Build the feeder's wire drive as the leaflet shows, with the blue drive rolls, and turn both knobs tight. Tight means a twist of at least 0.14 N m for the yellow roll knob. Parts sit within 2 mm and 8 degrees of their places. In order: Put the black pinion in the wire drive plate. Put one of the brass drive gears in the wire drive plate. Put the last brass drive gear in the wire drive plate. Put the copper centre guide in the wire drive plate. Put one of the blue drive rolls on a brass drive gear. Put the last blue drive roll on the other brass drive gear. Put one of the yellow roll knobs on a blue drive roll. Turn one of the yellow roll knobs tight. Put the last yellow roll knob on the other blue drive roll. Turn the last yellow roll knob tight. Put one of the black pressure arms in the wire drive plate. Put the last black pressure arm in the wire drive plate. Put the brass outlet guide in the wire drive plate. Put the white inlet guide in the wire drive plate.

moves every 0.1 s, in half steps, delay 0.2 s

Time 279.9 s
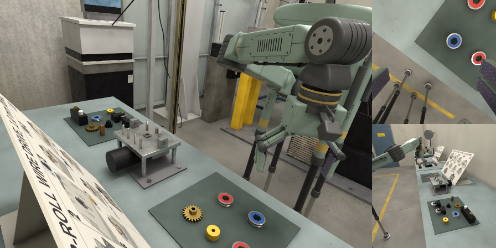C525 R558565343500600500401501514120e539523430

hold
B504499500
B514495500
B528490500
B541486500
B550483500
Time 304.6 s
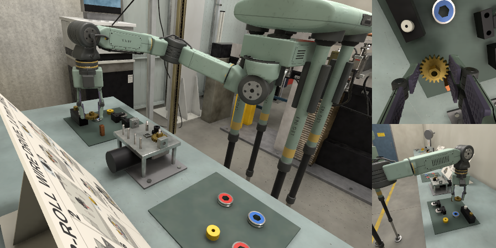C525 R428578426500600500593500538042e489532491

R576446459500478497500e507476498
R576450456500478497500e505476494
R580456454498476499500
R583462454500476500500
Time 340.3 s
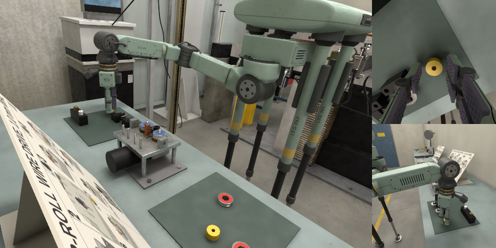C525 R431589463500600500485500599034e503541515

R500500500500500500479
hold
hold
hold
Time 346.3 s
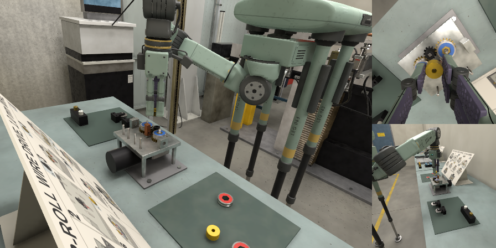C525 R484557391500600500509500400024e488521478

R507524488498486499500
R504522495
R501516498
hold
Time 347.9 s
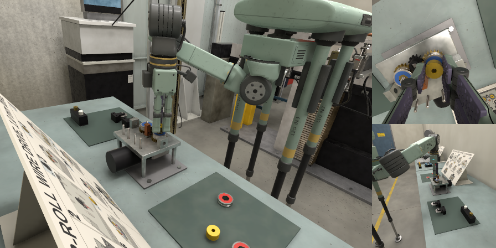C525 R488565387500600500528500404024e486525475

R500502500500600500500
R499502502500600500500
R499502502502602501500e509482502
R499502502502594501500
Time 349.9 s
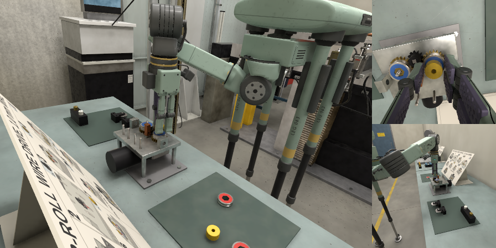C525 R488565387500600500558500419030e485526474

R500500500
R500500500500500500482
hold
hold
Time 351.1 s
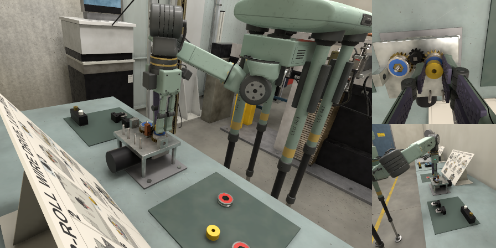C525 R488565387500600500554500416024e486525475

R500500500500608500500e509482502
R500500500500612500500e503494500
R500500500500610500500e498502499
R500500500500602500500
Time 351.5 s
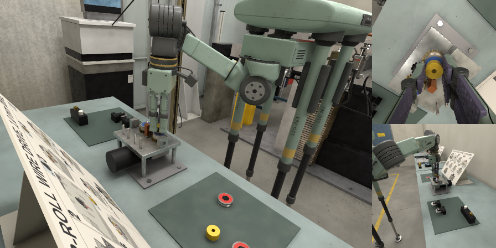C525 R488565387500600500474500403024e489517476

R500500500500562500500
hold
hold
R502500501500500500500
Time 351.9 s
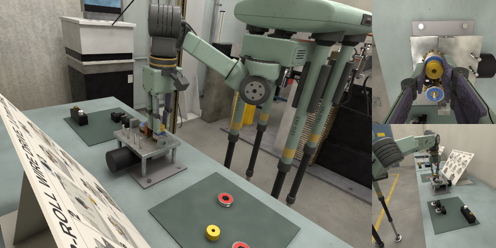C525 R488565387500600500424500435024e490515476

hold
R500500500500500500510
R500500500500500500506
hold
hold
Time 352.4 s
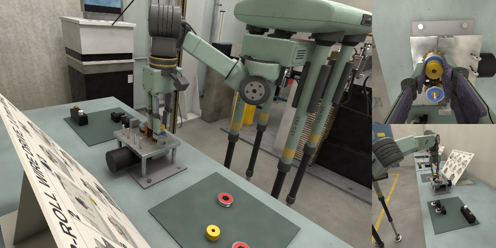C525 R488565387500600500424500435025e490515476

R500500500500492500500
R500500500500454500500
R500500500500412500500
R500500500500394500500
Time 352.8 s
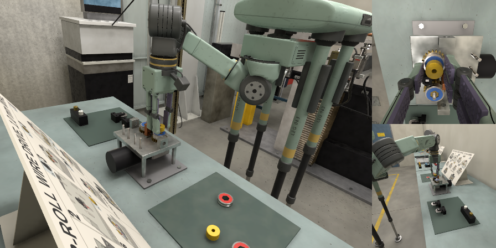C525 R488565387500600500429500430030e490515476

R500500500502390501500
R500502500502388501500e485536490
R500502500501390498500e495510496
R500500500501390498500e500500500
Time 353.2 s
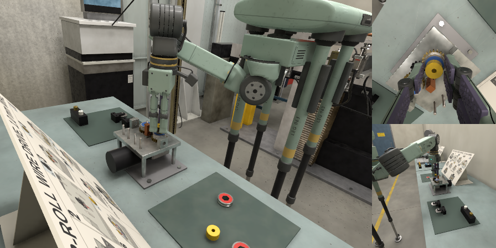C525 R488565387499600500500500400030e486524475

R500498500500398500500e503494502
R500500500500434500500
hold
hold
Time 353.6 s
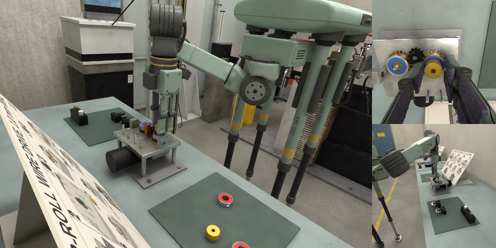C525 R488565387500600500570500428030e486526474

R500500500500500500482
hold
hold
hold
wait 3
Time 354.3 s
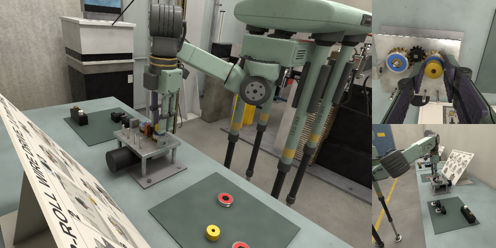C525 R488565387500600500572500431030e486526474

hold
hold
hold
R501500498500508500500
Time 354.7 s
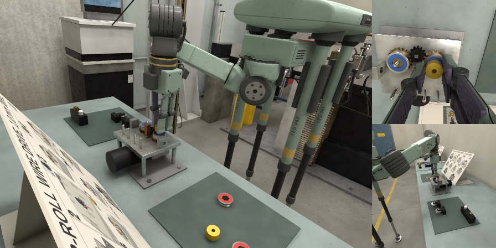C525 R488565387500600500572500431024e486526474

R501500498500546500500
R501500498499588502500e517460508
R500500500499608502500
R500500500500610500500e512472504
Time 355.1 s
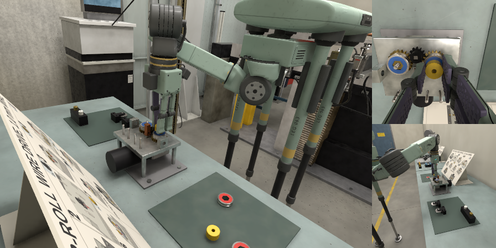C525 R488565387500600500562500421024e486524475

R500500500500612500500e506486499
R500500500500608500500e501496498
R500500500500610500500e501498498
R500500500500602500500e495510496
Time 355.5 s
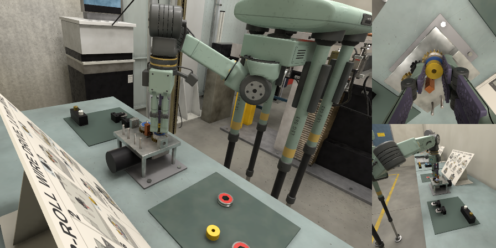C525 R488565387500600500484500401024e489518476

R500500500500564500500
R500500500500522500510e496508499
R502500501500502500506
R500500500500500500500
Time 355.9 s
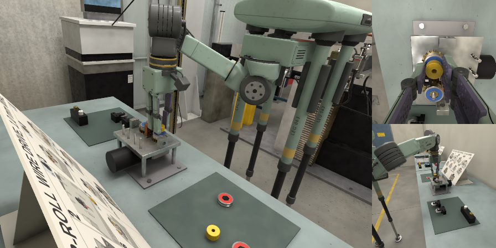C525 R488565386500600500425500434024e489518475

R500500500
R500500500500492500500
R500500500500454500500
R500500500500412500500
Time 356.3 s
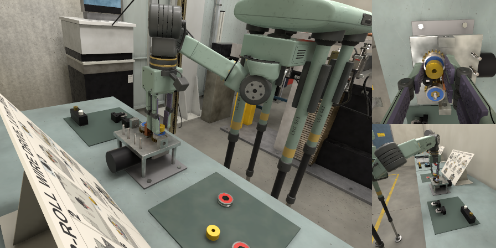C525 R488565387500600500424500435030e488519475

R500500500500392500500
R500500500500392500500e495512496
R500502500500390500500e498506499
R500500500502390501500e502496501
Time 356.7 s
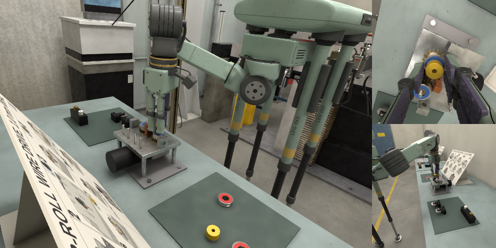C525 R488565387500600500469500405030e485526474

R500500500500392500500e500500500
R500500500500400500500e503492502
R500502500500438500500e506486502
R500500500500476500500
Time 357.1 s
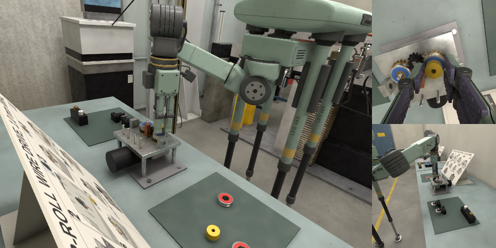C525 R488565387499600500550500414030e485526474

hold
R500500500500500500482
R500500500
hold
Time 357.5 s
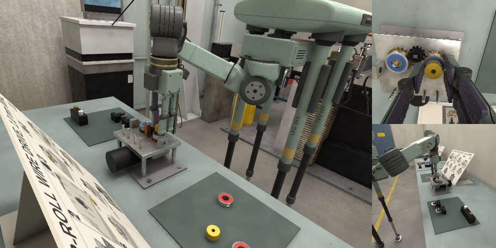C525 R488565387500600499573500431030e486524475

hold
hold
hold
R501500498500508500500
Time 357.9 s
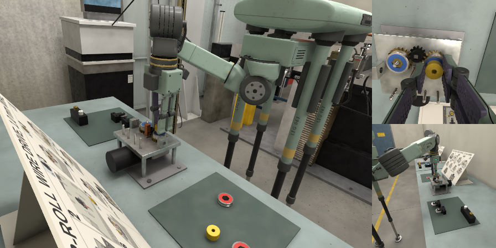C525 R488566387499600500573500431024e486524475

R501500498500548500500
R501500498500588500500
R500500500500606500500
R500500500500612500500e510478503
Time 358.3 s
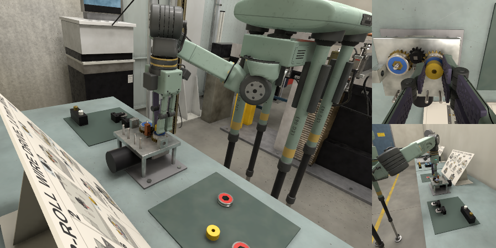C525 R488566387499600500561500421024e487523475

R500500500500612500500e504490501
R500500500500610500500e498502499
R500500500500608500500e502496501
R500500500500602500500e500502500
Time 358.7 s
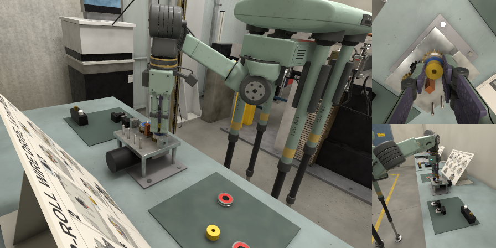C525 R488566387500600500484500401024e489517476

R500500500500564500500
hold
hold
hold
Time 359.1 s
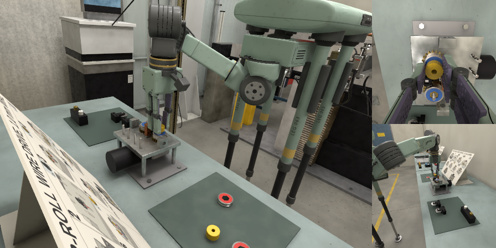C525 R488566386500600500425500434024e489518476

R502500501500500500510
R502500501500500500506
hold
hold
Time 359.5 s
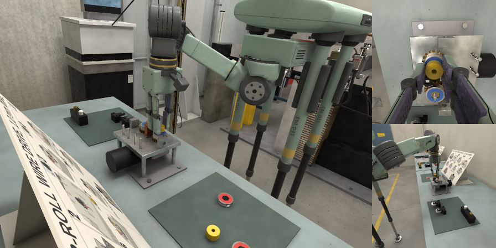C525 R488566387500600500424500435026e489518476

R498500499500476500500
R498500499500432500500
R500500500500400500500
R500500500500390500500
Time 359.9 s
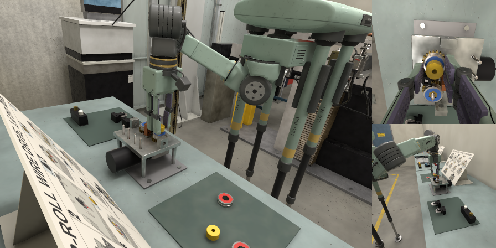C525 R488566387500600500434500425030e489518476

R500500500502390501500e491520495
R500500500502390501500e497506498
R500500500500390500500e502496501
R500500500500392500500e500502500
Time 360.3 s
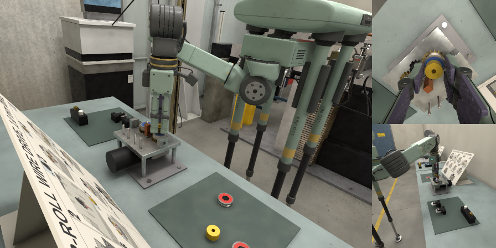C525 R488565387499600500511500401030e485526474

R500500500500414500500
R500500500500458500500
hold
hold
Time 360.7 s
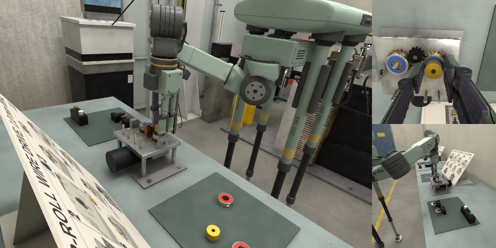C525 R488566387500600500572500430030e485527474

R500500500500502500482
hold
hold
hold
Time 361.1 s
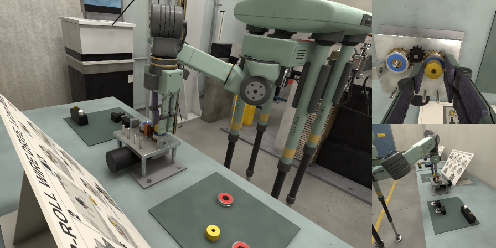C525 R488566387499600500572500431030e485528474

hold
hold
hold
hold
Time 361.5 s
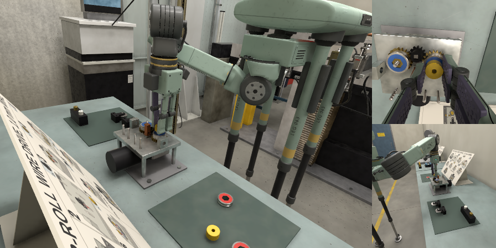C525 R488566387499600500572500431025e485528474

R501500498500524500500
R501500498500568500500
R501500498500598500500e517458508
R500500500500608500500
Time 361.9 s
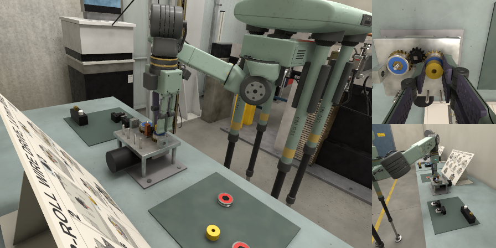C525 R488566387499600500561500421024e485527474

R500500500500612500500
R500500500500612500500e508484503
R500500500500608500500e503492502
R500500500500608500500e500498500
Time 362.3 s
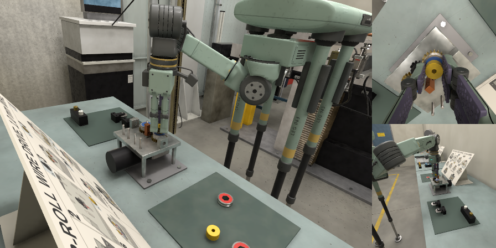C525 R488566387500600500483500401024e489518476

R500500500500586500500
R500500500500540500500
R500500500500512500510e500502500
R500500500500502500506
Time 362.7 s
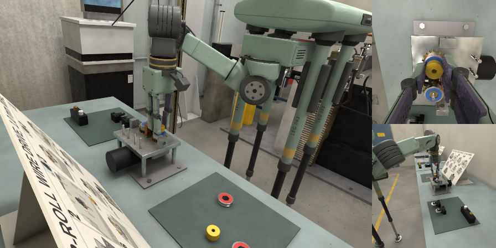C525 R488566386500600500425501434024e489517476

hold
hold
R502500501500474500500
R500500500500430500500
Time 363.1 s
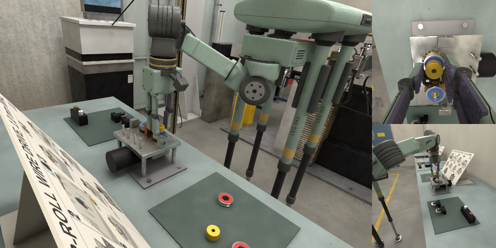C525 R488566387500600500424500435030e489517476

R500500500500400500500
R500500500500390500500
R500502500500390500500e489526494
R500502500500390500500e497506498
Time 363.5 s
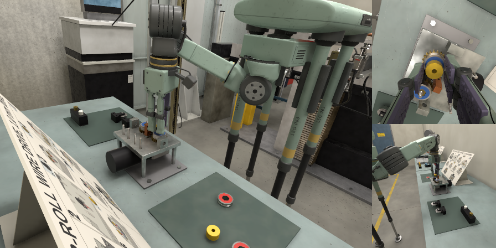C525 R488565387500600500469500405030e487522475

R500500500502390501500e500498500
R500500500500392500500e500500500
R500500500500414500500
R500500500500458500500
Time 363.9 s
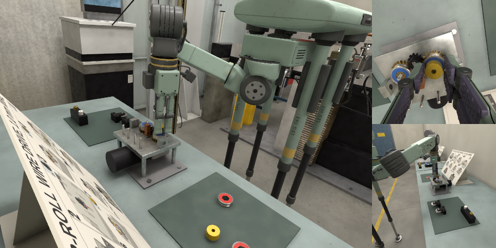C525 R488566387499600500550500413030e485526474

R500500500
hold
R500500500500500500482
hold
hold
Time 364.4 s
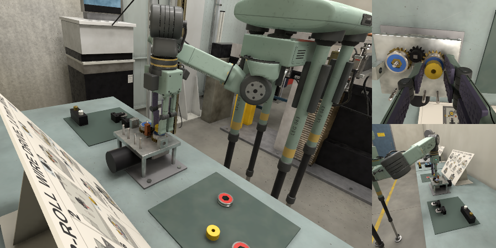C525 R488566387500600500572500431030e485527474

hold
hold
hold
R501500498500526500500
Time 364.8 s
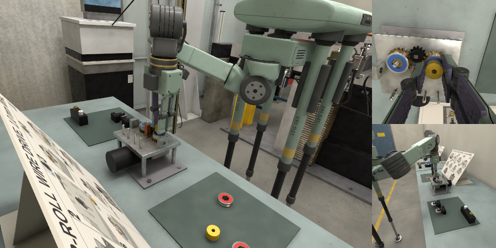C525 R488566387499600500573500431025e485527474

R501500498500570500500e512468507
R501500498500598500500
R500500500500608500500
R500500500500610500500e515468504
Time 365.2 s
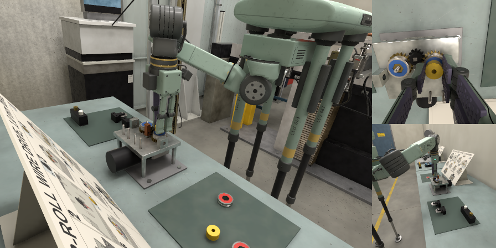C525 R488566387500600500554500416024e486524475

R500500500500612500500e509484502
R500500500500610500500e503494500
R500500500500610500500e501496498
R500500500500586500500
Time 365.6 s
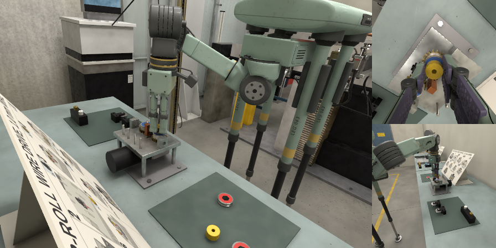C525 R488566387500600500474500404024e489518476

R500500500500542500500
hold
hold
R500500500500500500510
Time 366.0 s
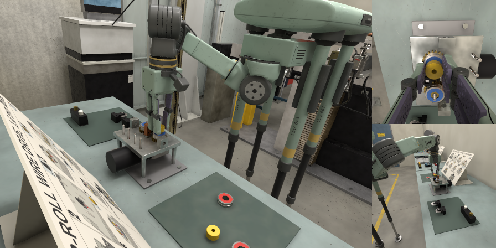C525 R488566386500600500424500435024e490516476

R500500500500500500506
hold
hold
R500500500500492500500
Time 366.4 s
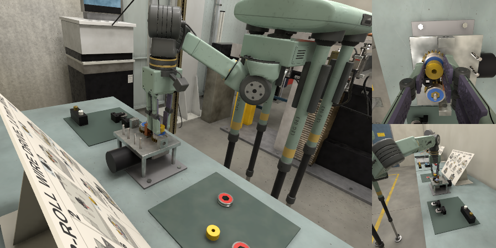C525 R488566387500600500424500435030e490516476

R500500500500452500500
R500500500500412500500
R500500500500396500500
R500500500500390500500
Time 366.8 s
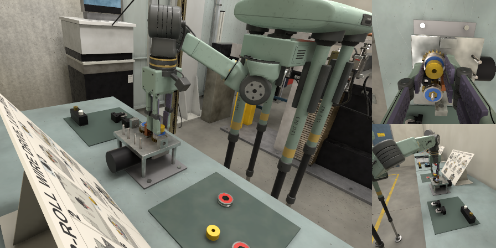C525 R488566387500600500435500424030e489518476

R500500500502388501500e491522495
R500502500502392501500e498504499
R500500500500390500500e502496501
R500500500500398500500e500498503
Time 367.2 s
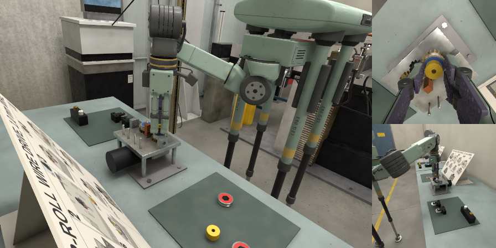C525 R488566387500600500511500401030e485526474

R500500500500438500500
hold
R500500500500498500500
R500500500500500500482
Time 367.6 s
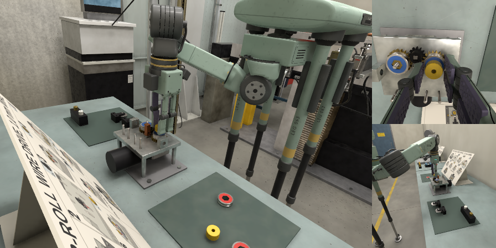C525 R488566387499600500571500430030e485526474

hold
hold
hold
hold
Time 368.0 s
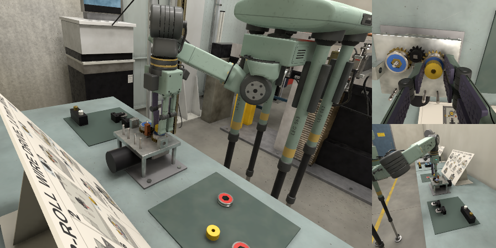C525 R488566387499600500572500431027e485526474

hold
R501500498500508500500
R501500498500546500500
R501500498500588500500
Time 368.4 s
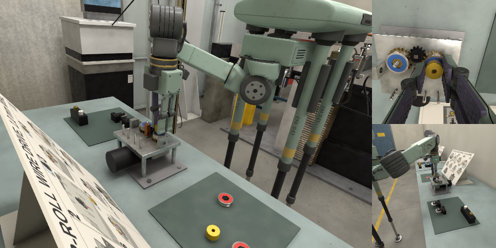C525 R488566387499600500572500431024e485526474

R501500498500608500500e521454509
R500500500500610500500
R500500500500608500500e508486503
R500500500499610502500e502498501
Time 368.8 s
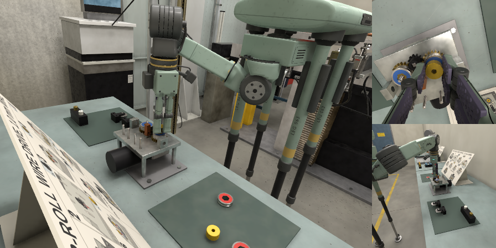C525 R488566387500600500525500403024e488520475

R500500500500610500500e500500500
R500500500500600500500e498502499
R500500500500564500500
R500500500500522500510
